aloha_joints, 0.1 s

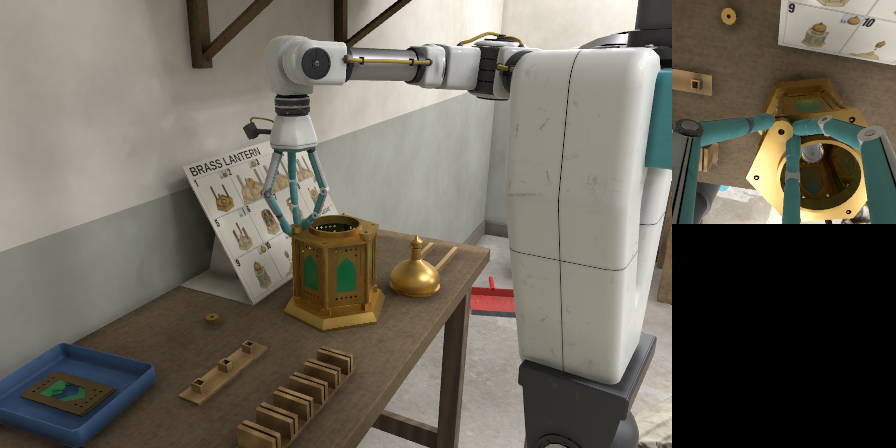R joints 93 48 -87 113 92 -93 165, 558 -190 174, 0 0 -100, -18 -98 0, 16, tips 0 -17 199, 8 11 198, -3 13 197. Torso joints 353. Base. Camera -82 499 511, 59 -74 -33, -79 -62 -1
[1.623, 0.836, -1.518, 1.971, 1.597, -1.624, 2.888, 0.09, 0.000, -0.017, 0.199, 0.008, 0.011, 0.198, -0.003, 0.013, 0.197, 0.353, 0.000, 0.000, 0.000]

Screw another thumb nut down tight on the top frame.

[1.626, 0.828, -1.518, 1.967, 1.605, -1.632, 2.876, 0.01, 0.000, -0.014, 0.198, 0.006, 0.011, 0.197, -0.003, 0.010, 0.196, 0.353, 0.000, 0.000, 0.000]
